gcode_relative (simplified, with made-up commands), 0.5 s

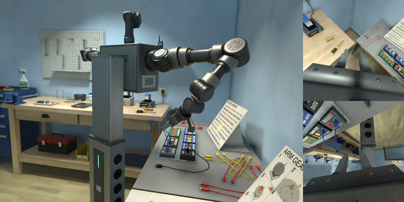R -15 -363 208, 8 76 -64, -98 -7 -19, 35. L 474 366 425, 64 -29 -71, -42 -91 0, 32. Base. Camera -856 -1001 513, 74 65 -16, 67 -74 3

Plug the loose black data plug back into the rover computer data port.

T1 G91 G1 X-34.2 Y-8.3 Z-94.8 A-0.8 B8.8 C26.1 S34.8
